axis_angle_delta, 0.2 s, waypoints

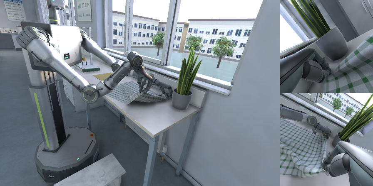R 707 -130 1019, -13 5 -99, 79 60 -8, 0, tips 12 53 146, 26 57 149, 5 67 149, -15 57 145, -33 60 130. L 955 115 867, 43 -15 -89, -84 31 -45, 0, tips 19 -57 146, 27 -64 150, 6 -58 148, -15 -57 145, -33 -60 130. Camera 738 -1000 1380, -4 91 -41, 99 8 9

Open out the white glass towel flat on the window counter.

right position: 2.3 -3.4 -0.4; rotation: -0.98 0.19 -0.11 9.7; thumb: 1.0 3.6 -1.9; index: -0.4 -2.2 -1.1; middle: 0.1 -1.1 -0.5; little: 0.0 0.0 0.0
left position: 0.0 0.0 -0.4; rotation: 0.61 -0.09 -0.79 0.6; thumb: 0.4 -3.1 -1.8; index: -0.4 2.2 -1.0; middle: 0.0 1.0 -0.5; ring: 0.0 0.0 0.0; little: 0.0 0.0 0.0
